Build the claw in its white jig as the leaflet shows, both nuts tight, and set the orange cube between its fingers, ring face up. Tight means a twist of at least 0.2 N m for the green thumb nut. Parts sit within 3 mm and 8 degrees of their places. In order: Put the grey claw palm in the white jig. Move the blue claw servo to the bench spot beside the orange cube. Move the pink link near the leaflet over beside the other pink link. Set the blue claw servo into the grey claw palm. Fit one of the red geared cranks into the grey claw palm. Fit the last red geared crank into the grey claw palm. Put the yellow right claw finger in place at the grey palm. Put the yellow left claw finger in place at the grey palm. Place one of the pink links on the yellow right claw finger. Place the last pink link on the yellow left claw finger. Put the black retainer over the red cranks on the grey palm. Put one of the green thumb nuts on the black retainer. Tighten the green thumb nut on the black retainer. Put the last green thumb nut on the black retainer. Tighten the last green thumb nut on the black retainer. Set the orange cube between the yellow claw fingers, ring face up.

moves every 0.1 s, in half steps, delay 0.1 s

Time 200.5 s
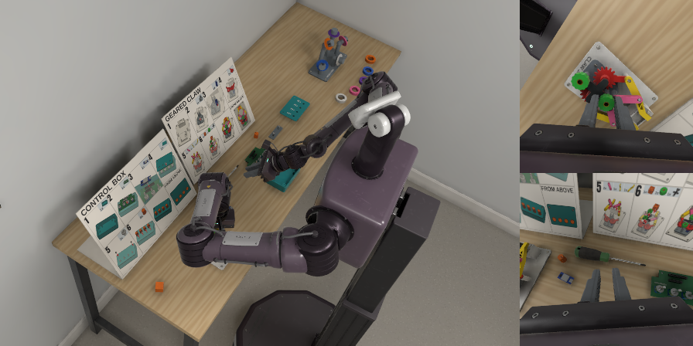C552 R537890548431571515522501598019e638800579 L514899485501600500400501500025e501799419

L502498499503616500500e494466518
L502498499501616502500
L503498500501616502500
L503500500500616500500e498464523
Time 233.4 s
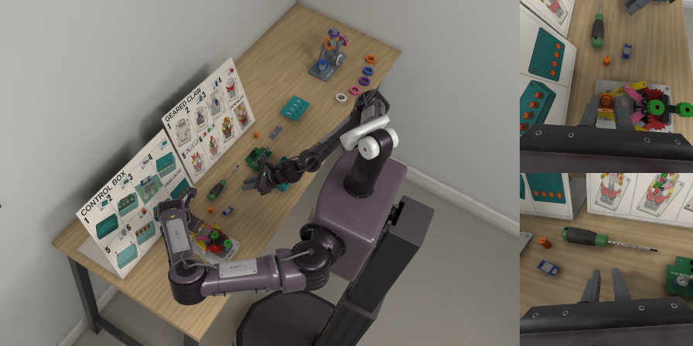C552 R537910548431571515522501598019e638820579 L495897497528584547586500450024e499809398

L499508496
L502508496
L503506497
hold
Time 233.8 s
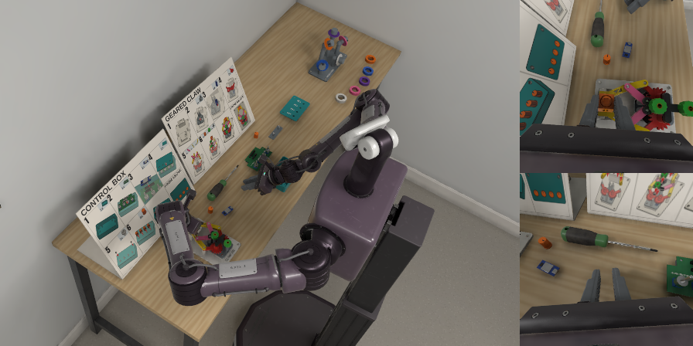C552 R537910548431571515522501598019e638820579 L495899497528584547586500450024e499810398

L503500500502498499500
L503498500506498498500
L503498500507500496500
L502500499512500493500
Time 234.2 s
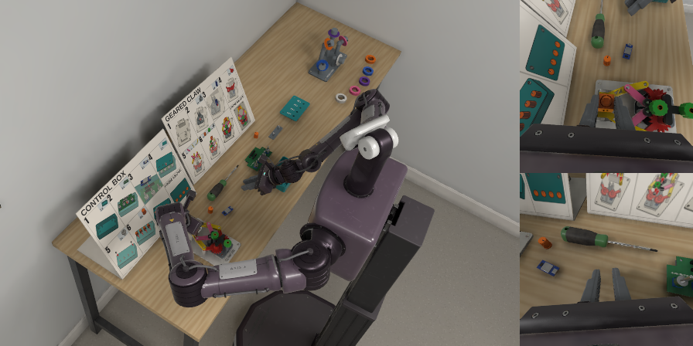C552 R537910548431571515522501598019e638820579 L495899497529582549587500450024e499811397

L500500497512500490500
L500502497509500489500
L499502498504500489500
L500502497499500490500
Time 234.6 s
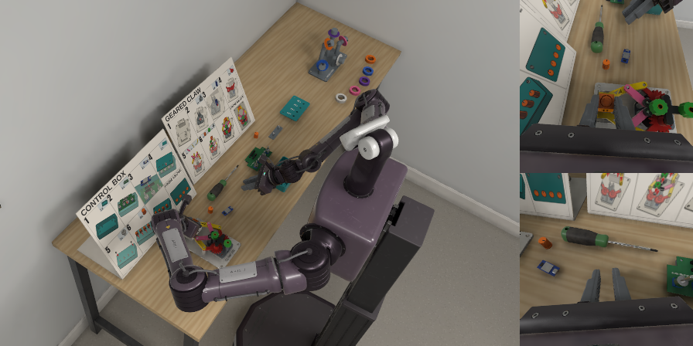C552 R537910548431571515522501598019e638820579 L495899497535576555587497450024e500813395

L500502494496500493500
L500502494
L502502496
L500504497
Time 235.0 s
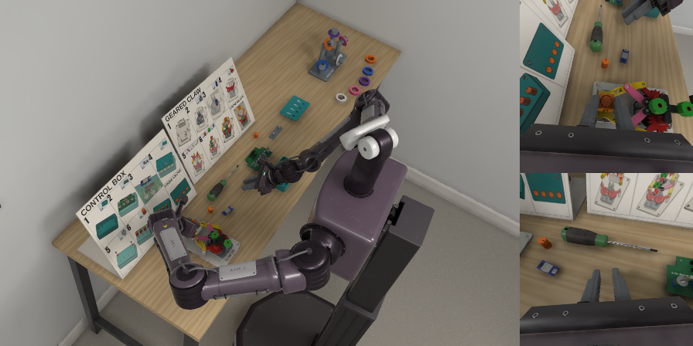C552 R537910548431571515522501598019e638820579 L495900496538575554586492450024e500813397

L500504497
L499502498
L500500500
L500500503
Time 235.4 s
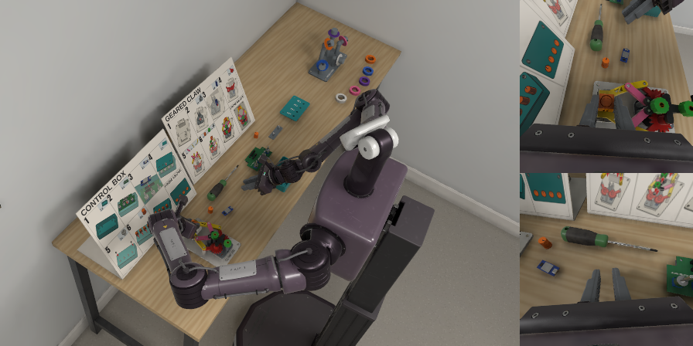C552 R537910548431571515522501598019e638820579 L495901497538575554586492450024e500814398

L500500503
L503502500507500502500
L503502497511500504500
L502504496514500504500
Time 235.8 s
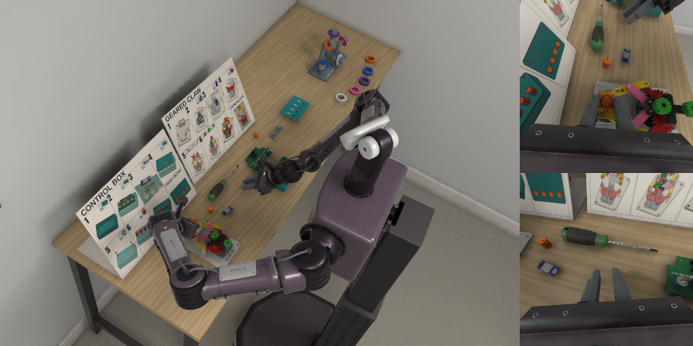C552 R537910548431571515522501598019e638820579 L495902497537574556586494450024e500814397

L503504495514500504500
L503506495510500502500
L502504496
hold
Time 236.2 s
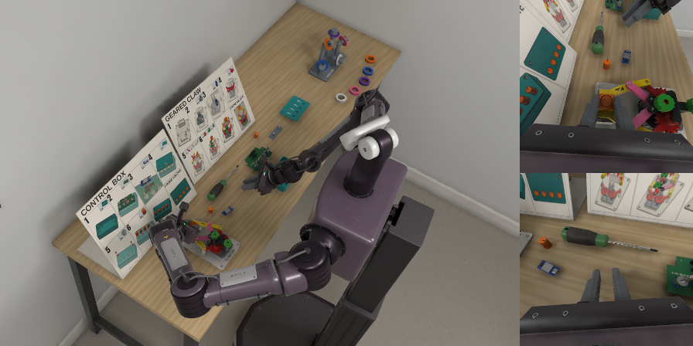C552 R537910548431571515522501598019e638820579 L495903496536570562586500450024e501817393

hold
hold
R507484496 L503502497500500500525
R512466495 L502498499
R517452496 L503484497
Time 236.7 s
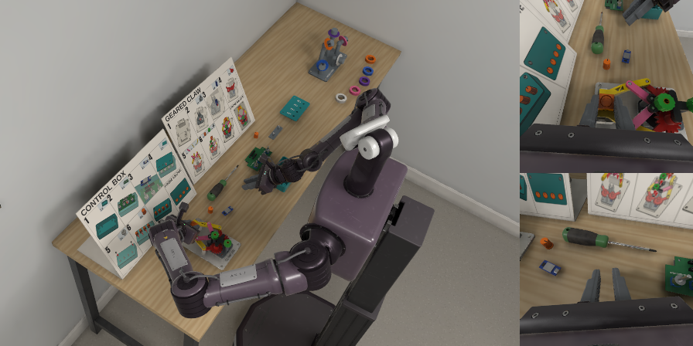C552 R538906548431571515522501598019e640818579 L495903496536570562586500450024e502817393

R520444496 L502466496
R520438493 L498448486
R520440493 L497436474
R518450493 L495430460
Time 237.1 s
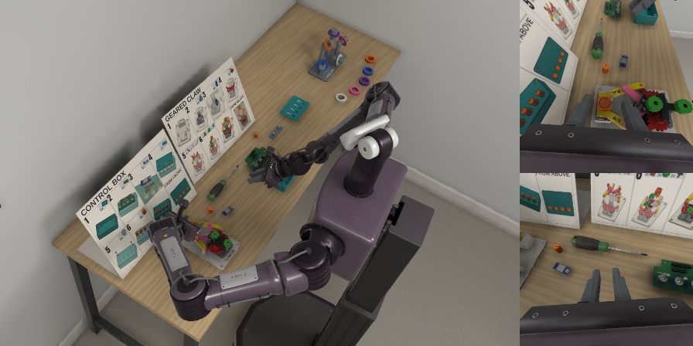C552 R542895547431571515522501598019e645811580 L495895494536570562587500450049e501814390

R512462495 L494428450
R507478496 L492434447
L492446450
L494470458
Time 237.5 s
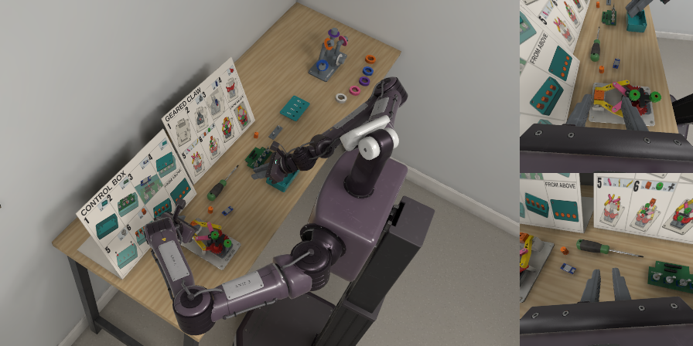C552 R544888546431571515522501598019e649805579 L493880484536570562587500450049e504806379

L497494469
L500502484
hold
L502500499
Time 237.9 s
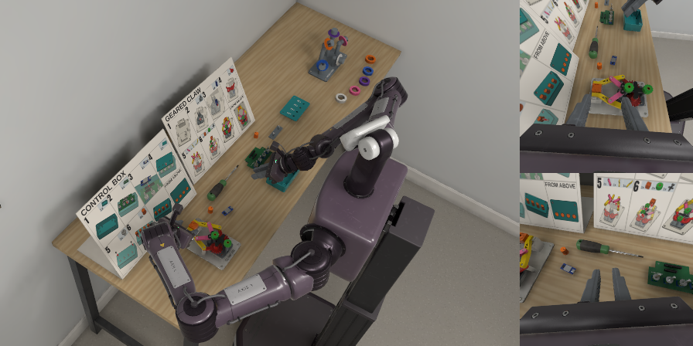C552 R544889546431571515522501598019e649805579 L492878478536570562586500450049e506804374

hold
hold
hold
hold
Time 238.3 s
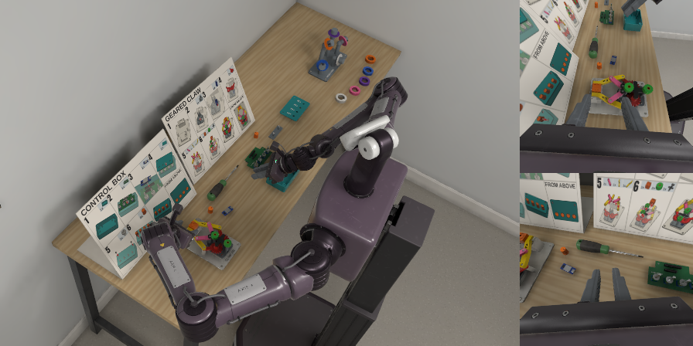C552 R544889546431571515522501598019e649805579 L492878478536570562586500450049e506804374

hold
hold
hold
hold
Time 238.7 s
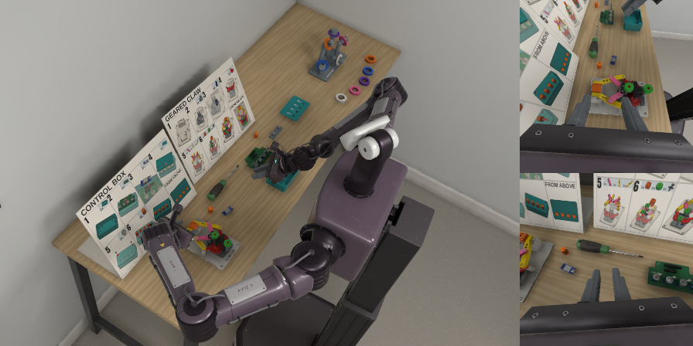C552 R544889546431571515522501598019e649805579 L492878478536570562586500450049e506804374

done
